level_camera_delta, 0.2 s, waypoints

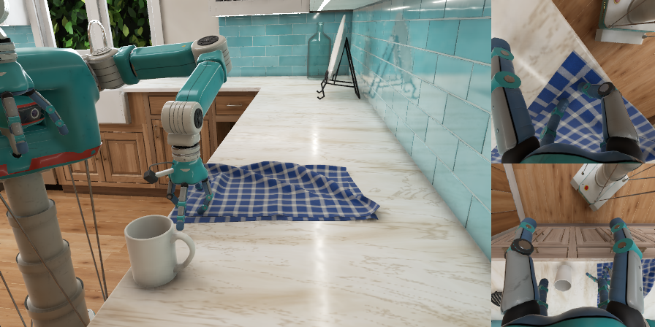R -402 168 601, 0 100 0, 81 0 58, 126, tips 0 -73 123, 72 0 123, 0 72 123, -72 0 123. L -136 387 728, 0 100 1, -100 0 10, 24, tips 0 19 123, 96 0 108, 0 -18 123, -93 0 111. Camera 401, -1 36 93, 100 3 0

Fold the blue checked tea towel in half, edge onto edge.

R500500500 L500502501500500500494t500497500i499500501m500504500r497500497
